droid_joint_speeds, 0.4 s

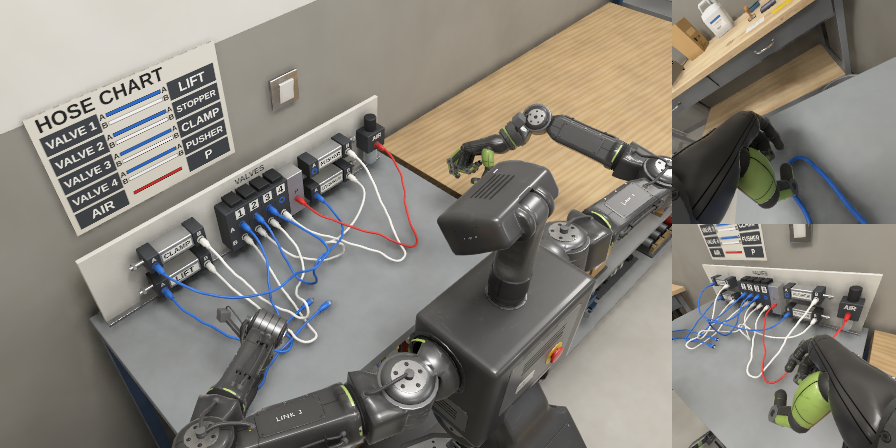R joints 84 100 -76 110 135 -61 1, 363 -338 183, -17 65 -74, 97 26 0, 15, tips 17 26 107, 17 68 108, 6 44 74, -10 41 66, -22 39 60. L joints 97 71 -112 128 63 -109 159, 348 391 17, 10 2 -99, 18 -98 0, 10, tips 17 -29 106, 18 -65 107, 6 -43 73, -10 -40 65, -22 -39 59. Torso joints 376. Base. Camera -284 616 1147, 55 -46 -70, -67 -74 -4

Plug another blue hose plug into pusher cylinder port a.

[0.00, 0.00, 0.00, 0.00, 0.00, 0.00, 0.00, 0.85, 0.000, 0.000, 0.000, 0.000, 0.000, 0.000, 0.000, 0.000, 0.000, 0.000, 0.000, 0.000, 0.000, 0.000, 0.000, -0.13, -0.05, -0.05, -0.08, -0.10, 0.10, 0.04, 0.91, 0.000, -0.003, 0.002, 0.001, -0.003, 0.004, -0.003, 0.000, -0.002, 0.000, 0.000, 0.000, -0.002, 0.001, 0.001, 0.000, 0.000, 0.000, 0.000]
